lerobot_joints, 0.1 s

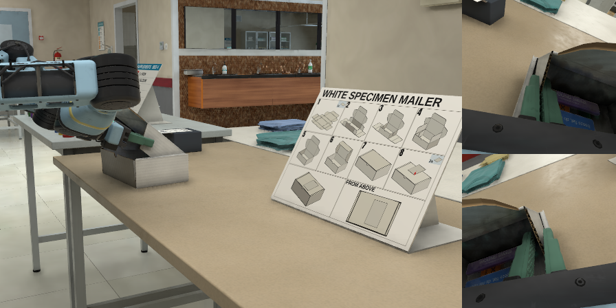R joints 126 24 -110 120 16 -92 116, 586 -81 120, 94 -5 -34, -9 -99 -10, 13. L joints 136 29 -122 125 -163 85 124, 585 130 119, 94 5 -35, 9 -99 10, 2. Torso joints 342. Base. Camera 4 -1356 331, 54 82 -17, 83 -55 0
{"right_j1.pos": 126.2, "right_j2.pos": 24.4, "right_j3.pos": -110.1, "right_j4.pos": 119.9, "right_j5.pos": 16.3, "right_j6.pos": -91.6, "right_j7.pos": 115.8, "right_grip.pos": 12, "left_j1.pos": 136.1, "left_j2.pos": 29.4, "left_j3.pos": -122.1, "left_j4.pos": 124.7, "left_j5.pos": -163.0, "left_j6.pos": 85.3, "left_j7.pos": 123.9, "left_grip.pos": 2, "t1.pos": 341.9, "forward.pos": 0.0, "left.pos": 0.0, "turn_left.pos": 0.0}

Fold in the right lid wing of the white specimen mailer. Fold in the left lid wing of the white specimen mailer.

{"right_j1.pos": 126.1, "right_j2.pos": 24.1, "right_j3.pos": -109.6, "right_j4.pos": 121.8, "right_j5.pos": 16.5, "right_j6.pos": -93.7, "right_j7.pos": 116.0, "right_grip.pos": 12, "left_j1.pos": 136.0, "left_j2.pos": 29.5, "left_j3.pos": -122.1, "left_j4.pos": 124.8, "left_j5.pos": -163.4, "left_j6.pos": 85.3, "left_j7.pos": 124.2, "left_grip.pos": 2, "t1.pos": 342.0, "forward.pos": -0.1, "left.pos": 0.0, "turn_left.pos": 0.0}
